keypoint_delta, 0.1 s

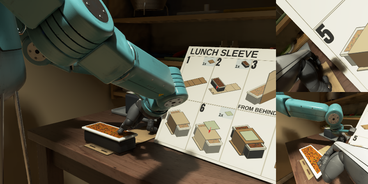R -44 252 776, -63 76 17, 25 -1 97, 0, tips 21 44 80, 18 46 124, 6 44 74. L 68 311 939, -8 99 -8, -70 -12 -71, 26, tips 17 -18 107, 16 -75 107, 7 -43 75. Base. Camera 310, 0 19 98, 100 1 0

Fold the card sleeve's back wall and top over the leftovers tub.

R498508497500501498500502498t500500500i499504501m500500500 L497504496496499495502501502t500500500i500499501m500500500 B500500500
